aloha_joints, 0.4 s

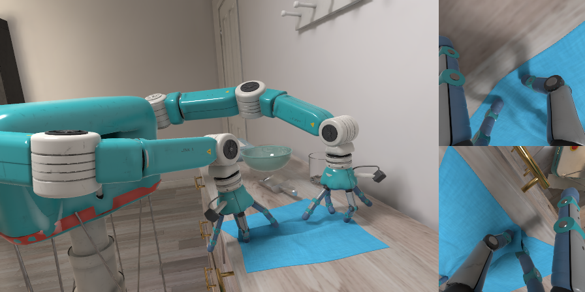R joints 91 4 -80 66 82 -73 -57, 450 131 875, 13 15 -98, -75 66 0, 0, tips 0 -6 125, 84 0 118, 0 7 125, -75 0 122. L joints 88 46 -100 53 -69 72 -18, 604 336 874, 0 1 -100, 79 -61 -1, 39, tips 0 26 123, 92 0 112, 0 -26 123, -96 0 108. Torso joints 417. Camera 788 -381 1215, -59 78 -20, 80 59 -9
[1.541, 0.810, -1.753, 0.925, -1.207, 1.261, -0.307, 0.31, 0.000, 0.026, 0.123, 0.092, 0.000, 0.112, 0.000, -0.026, 0.123, -0.096, 0.000, 0.108, 1.589, 0.063, -1.390, 1.159, 1.424, -1.268, -0.991, 0.00, 0.000, -0.006, 0.125, 0.084, 0.000, 0.118, 0.000, 0.007, 0.125, -0.075, 0.000, 0.122, 0.417]

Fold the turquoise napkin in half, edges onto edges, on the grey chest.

[1.528, 0.799, -1.752, 0.908, -1.208, 1.254, -0.316, 0.31, 0.000, 0.027, 0.123, 0.096, 0.000, 0.108, 0.000, -0.026, 0.123, -0.096, 0.000, 0.107, 1.584, 0.057, -1.393, 1.149, 1.424, -1.265, -0.997, 0.00, 0.000, 0.014, 0.113, 0.084, 0.000, 0.118, 0.000, -0.018, 0.108, -0.075, 0.000, 0.121, 0.416]
